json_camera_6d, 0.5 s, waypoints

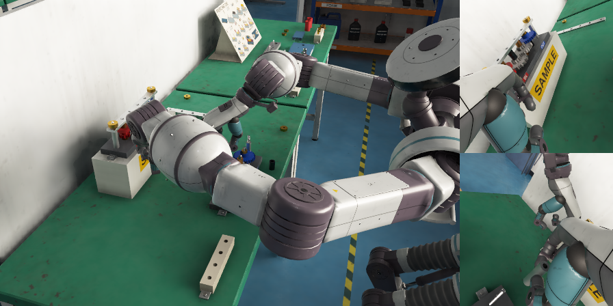R -38 -1 1273, -11 84 53, -97 2 -23, 5, tips 24 38 133, 27 71 135, 9 56 79. L -225 35 1269, -3 80 59, 40 56 -73, 16, tips 24 -33 133, 26 -84 135, 9 -54 93. Base. Camera 877, 0 -84 -55
{"right": {"position": [-0.038, -0.001, 1.273], "rotation": [0.204, 0.536, -0.819, -0.973, 0.021, -0.229], "gripper": 0.005, "thumb": [0.024, 0.038, 0.133], "index": [0.027, 0.071, 0.135], "middle": [0.009, 0.056, 0.079]}, "left": {"position": [-0.225, 0.035, 1.269], "rotation": [0.916, -0.212, 0.340, 0.400, 0.556, -0.729], "gripper": 0.016, "thumb": [0.024, -0.033, 0.133], "index": [0.026, -0.084, 0.135], "middle": [0.009, -0.054, 0.093]}, "base": [0.000, 0.000, 0.000]}

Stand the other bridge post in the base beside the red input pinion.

{"right": {"position": [-0.023, 0.038, 1.275], "rotation": [0.217, 0.524, -0.824, -0.972, 0.040, -0.230], "gripper": 0.000, "thumb": [0.025, 0.044, 0.131], "index": [0.028, 0.066, 0.133], "middle": [0.009, 0.056, 0.079]}, "left": {"position": [-0.226, 0.034, 1.270], "rotation": [0.916, -0.212, 0.341, 0.400, 0.556, -0.729], "gripper": 0.016, "thumb": [0.024, -0.033, 0.133], "index": [0.026, -0.084, 0.135], "middle": [0.009, -0.054, 0.092]}, "base": [0.000, 0.000, 0.000]}
